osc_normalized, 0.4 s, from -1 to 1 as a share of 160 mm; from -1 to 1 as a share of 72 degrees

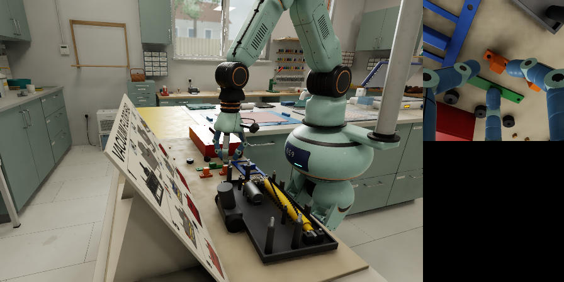R 432 95 70, 0 0 -100, 100 -2 0, 34, tips 0 -25 146, 21 12 147, -22 12 146. Base. Camera 690 705 353, -30 -90 -33, -95 31 2

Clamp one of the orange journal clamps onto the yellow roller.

[0.009, 0.006, -0.157, 0.000, 0.000, -0.007, 0.52, 0.000, 0.000, 0.000, 0.000, 0.000, 0.000, 0.000, 0.000, 0.000, 0.000, 0.000, 0.000]
